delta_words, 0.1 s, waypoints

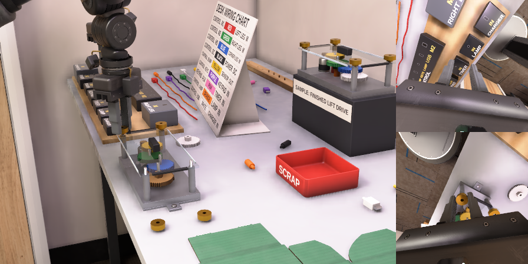R -180 381 1082, -1 100 0, 49 1 87, 25. L -240 318 1390, 0 100 0, -81 0 -59, 35. Base. Camera 1272, -1 35 94, 100 3 0

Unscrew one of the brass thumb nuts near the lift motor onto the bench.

R right 1 up 2 ccw 16 close 4 L right 1 B500500499
